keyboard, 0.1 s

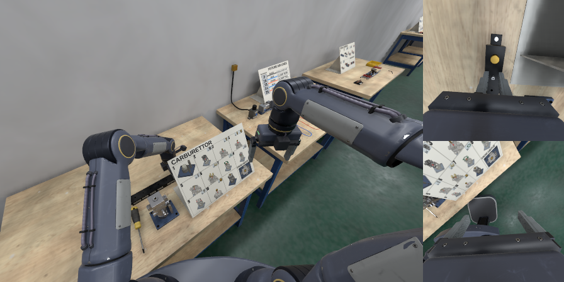R 188 402 348, 0 100 0, 100 0 6, 110. L -205 732 510, 0 100 0, 60 0 -80, 21. Base. Camera 771, 0 69 73, 100 0 0

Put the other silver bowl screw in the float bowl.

-
